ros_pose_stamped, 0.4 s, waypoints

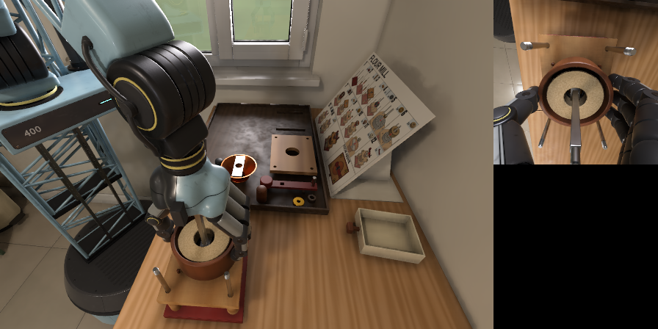R 699 2 983, 0 0 -100, 85 53 0, 112, tips 0 -68 176, 30 59 178, 0 67 178, -30 61 178. Camera 912 -141 1364, -46 60 -66, 81 59 -3
pose: {position: {x: 0.6986, y: 0.0018, z: 0.9827}, orientation: {x: 0.486, y: 0.874, z: 0.001, w: 0.002}}
gripper: {position: 0.1123}
thumb: {thumb_x: 0.0000, thumb_y: -0.0683, thumb_z: 0.1758}
index: {index_x: 0.0303, index_y: 0.0594, index_z: 0.1778}
middle: {middle_x: 0.0000, middle_y: 0.0673, middle_z: 0.1783}
ring: {ring_x: -0.0303, ring_y: 0.0607, ring_z: 0.1779}

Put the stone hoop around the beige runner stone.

pose: {position: {x: 0.6980, y: 0.0024, z: 0.9825}, orientation: {x: 0.486, y: 0.874, z: 0.000, w: 0.001}}
gripper: {position: 0.1175}
thumb: {thumb_x: 0.0000, thumb_y: -0.0715, thumb_z: 0.1759}
index: {index_x: 0.0303, index_y: 0.0628, index_z: 0.1777}
middle: {middle_x: 0.0000, middle_y: 0.0707, middle_z: 0.1781}
ring: {ring_x: -0.0303, ring_y: 0.0643, ring_z: 0.1778}
